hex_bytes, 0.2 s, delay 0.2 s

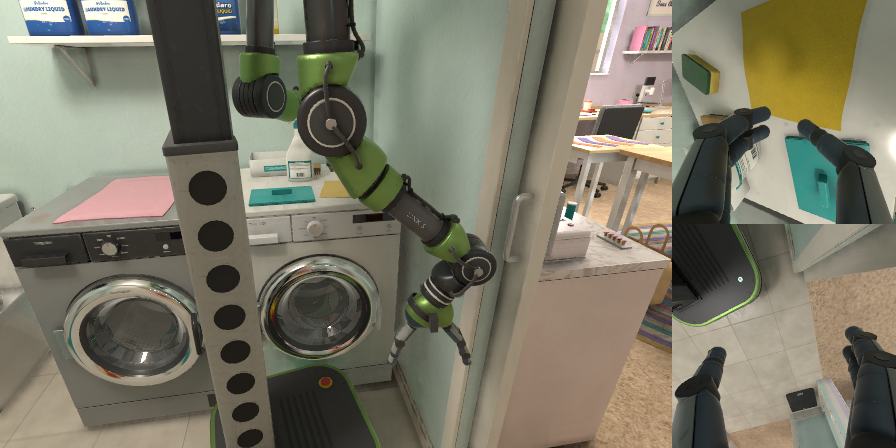R 180 551 564, 8 100 0, 100 -8 -2, 126, tips 0 -75 146, 12 74 147, -12 74 147. L -17 323 1253, 6 91 42, -13 42 -90, 30, tips 0 24 145, 12 -23 147, -12 -23 147. Base. Camera 1282, -1 41 91, 100 2 0

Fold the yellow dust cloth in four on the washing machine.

80080080080080080000080080080080080080080080080085D7738B47947F67E1BC0800800800800800800800800800800800800
